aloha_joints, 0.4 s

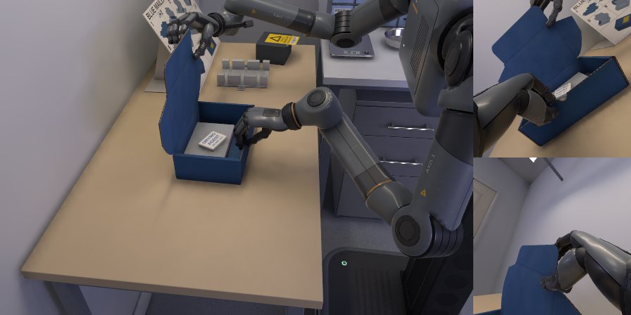R joints 28 36 -9 89 125 -49 -48, 645 -97 260, 16 89 -42, 48 30 82, 47, tips 17 15 123, 26 79 125, 6 79 124, -15 78 121. L joints 6 29 -58 119 -37 -68 69, 479 28 70, 43 -2 -90, -90 6 -43, 0, tips 17 -39 122, 24 -53 124, 6 -53 124, -13 -53 121. Torso joints 678. Base. Camera 348 865 699, 14 -76 -63, -99 -16 -3
[0.100, 0.498, -1.006, 2.074, -0.646, -1.182, 1.209, 0.00, 0.017, -0.039, 0.122, 0.024, -0.053, 0.124, 0.006, -0.053, 0.124, -0.013, -0.053, 0.121, 0.489, 0.624, -0.148, 1.549, 2.182, -0.858, -0.845, 0.49, 0.017, 0.015, 0.123, 0.026, 0.079, 0.125, 0.006, 0.079, 0.124, -0.015, 0.078, 0.121, 0.678, 0.000, 0.000, 0.000]

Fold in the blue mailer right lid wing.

[0.092, 0.497, -1.008, 2.034, -0.663, -1.151, 1.240, 0.00, 0.021, -0.067, 0.109, 0.023, -0.036, 0.116, 0.006, -0.043, 0.118, -0.013, -0.047, 0.118, 0.568, 0.549, -0.090, 1.388, 2.236, -1.120, -1.174, 0.49, 0.017, 0.015, 0.123, 0.026, 0.079, 0.125, 0.006, 0.079, 0.125, -0.016, 0.078, 0.121, 0.677, 0.000, 0.000, 0.000]
